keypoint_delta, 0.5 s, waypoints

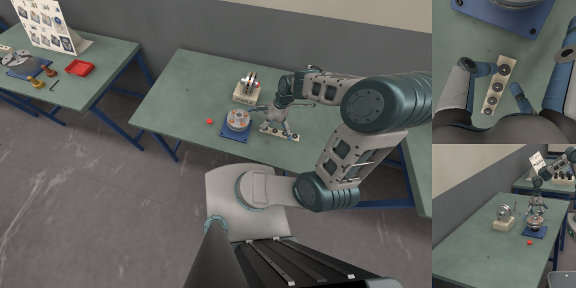R 266 632 400, 0 100 0, 69 0 72, 37, tips 0 -27 157, 123 0 139, 0 29 157, -123 0 139. Base. Camera 684, 0 91 42, 100 0 0

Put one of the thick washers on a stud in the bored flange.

R499518501508501508492501491t500506500i501500499m500492500r499500499 B500500500
